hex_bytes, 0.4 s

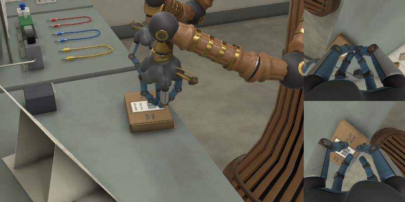R -33 699 1550, -10 99 -4, 99 10 -1, 55, tips 0 -37 179, 20 0 179, 0 37 179, -20 0 179. L 1 662 1229, -5 95 30, 15 30 -94, 8, tips 0 14 179, 14 0 179, 0 -14 179, -13 0 179. Base. Camera 847, -2 47 88, 100 4 0

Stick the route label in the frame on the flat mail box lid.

BB787B6519197AF9E7B828008008008008008008008008008008008008017FA7FF800800800F56800800800800800800800800800800800800800800800
